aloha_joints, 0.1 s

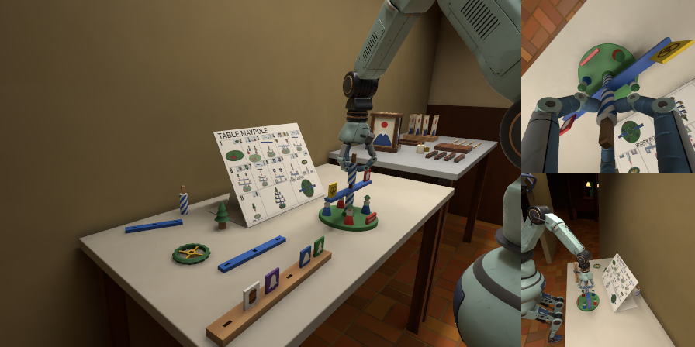R joints 31 25 103 7 43 -56, 399 -256 157, 0 -1 -100, 93 36 -1, 19, tips 0 -19 132, 15 8 133, -14 8 132. Torso joints 224. Base. Camera -11 609 393, 65 -72 -26, -74 -68 2
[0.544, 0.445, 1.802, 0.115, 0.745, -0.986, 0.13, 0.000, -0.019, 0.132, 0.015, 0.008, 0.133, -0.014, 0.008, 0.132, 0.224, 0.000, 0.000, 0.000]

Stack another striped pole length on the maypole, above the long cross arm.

[0.543, 0.455, 1.806, 0.117, 0.731, -0.987, 0.03, 0.000, -0.015, 0.130, 0.009, 0.004, 0.129, -0.009, 0.005, 0.129, 0.224, 0.000, 0.000, 0.000]
